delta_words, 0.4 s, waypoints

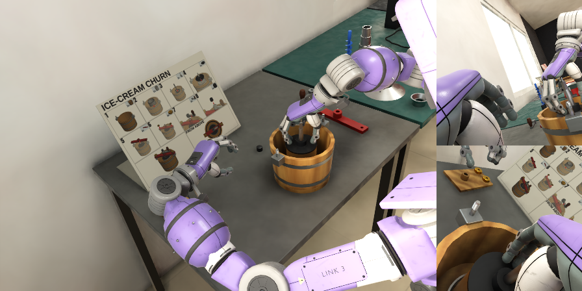R 140 646 825, 0 100 -1, -97 0 26, 48, tips 15 15 124, 24 78 125, 6 78 125, -10 40 66. L -58 615 733, 55 67 51, -24 70 -67, 37, tips 15 -21 124, 24 -72 125, 6 -72 125, -10 -40 66. Base. Camera 1557, -9 61 79, 99 14 0

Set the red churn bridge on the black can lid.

R right 3 up 89 away 5 cw 1 open 5t500498500i500503500m500503500r500501499 L open 1t500500500i500500500m500500500r500500500 B500500500
